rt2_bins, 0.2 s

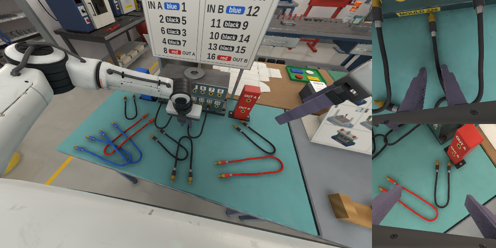R 446 -253 1106, 26 23 -94, 67 -75 0, 128. L 513 75 879, 28 -2 -96, -8 -100 0, 30. Base. Head 10 52. Camera 144 13 1358, 61 11 -79, 17 -98 0

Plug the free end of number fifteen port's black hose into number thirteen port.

0 128 128 128 128 128 128 0 144 125 134 129 131 124 196 128 128 128 128 128
